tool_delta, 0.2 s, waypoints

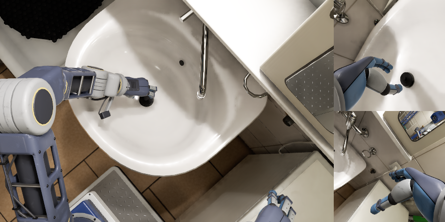R 152 615 -99, 0 100 0, 76 0 65, 81, tips 13 -10 103, 18 89 104, 3 90 105, -11 90 102. L -80 1066 199, 5 100 0, -99 5 -10, 45, tips 12 -10 104, 20 -68 105, 5 -68 105, -9 -34 55. Camera 1861, 0 99 14, 100 0 0

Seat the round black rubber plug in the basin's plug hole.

R500500500500500500500 L502519456500500500501t500500500i500500500m500499500r500500501
